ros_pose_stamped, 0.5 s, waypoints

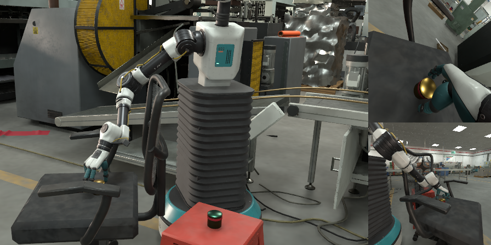R 290 -606 509, -1 0 -100, 71 -70 -1, 80, tips 15 0 125, 24 95 125, 6 95 125, -10 40 66, -22 39 59. Camera 1766 -645 1165, -93 25 -26, 26 97 3
pose: {position: {x: 0.2895, y: -0.6063, z: 0.5093}, orientation: {x: -0.923, y: -0.384, z: 0.003, w: 0.002}}
gripper: {position: 0.0802}
thumb: {thumb_x: 0.0148, thumb_y: -0.0003, thumb_z: 0.1248}
index: {index_x: 0.0240, index_y: 0.0947, index_z: 0.1253}
middle: {middle_x: 0.0063, middle_y: 0.0952, middle_z: 0.1255}
ring: {ring_x: -0.0098, ring_y: 0.0402, ring_z: 0.0661}
little: {little_x: -0.0215, little_y: 0.0389, little_z: 0.0592}

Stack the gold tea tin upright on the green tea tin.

pose: {position: {x: 0.2894, y: -0.6059, z: 0.4975}, orientation: {x: -0.923, y: -0.384, z: 0.003, w: 0.001}}
gripper: {position: 0.0827}
thumb: {thumb_x: 0.0149, thumb_y: -0.0021, thumb_z: 0.1244}
index: {index_x: 0.0242, index_y: 0.0954, index_z: 0.1251}
middle: {middle_x: 0.0063, middle_y: 0.0960, middle_z: 0.1254}
ring: {ring_x: -0.0098, ring_y: 0.0403, ring_z: 0.0665}
little: {little_x: -0.0213, little_y: 0.0390, little_z: 0.0595}
